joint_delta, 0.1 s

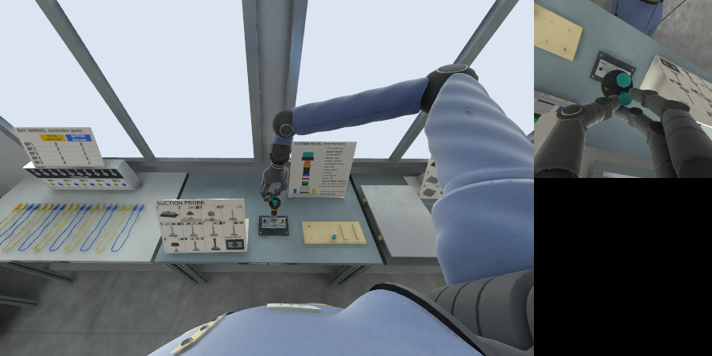R joints 93 38 -109 118 -67 -2 67, 619 -115 272, -6 13 -99, -20 97 13, 0, tips 0 -14 175, 15 18 178, -15 -3 172. Torso joints 934. Base. Head -9 48. Camera 134 -19 948, 66 -10 -75, -16 -99 0

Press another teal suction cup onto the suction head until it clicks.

R502500502504498500504500t500505498i500482493m500503502
